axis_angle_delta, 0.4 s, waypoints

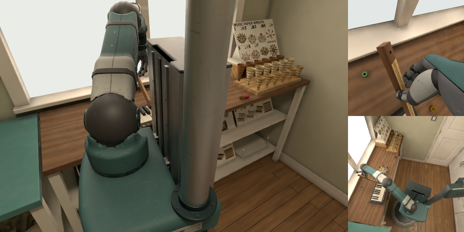R -100 -659 182, 46 18 -87, -69 -54 -48, 17, tips 14 31 124, 20 64 125, 4 62 125. Base. Camera 57 393 574, -28 -80 -54, -94 33 0

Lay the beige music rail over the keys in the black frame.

position: 1.1 2.4 0.1; rotation: 0.40 -0.21 -0.89 24.0; gripper: 0.3; thumb: 0.3 1.6 -0.5; index: 0.0 -1.3 -0.4; middle: 0.0 -0.4 -0.2
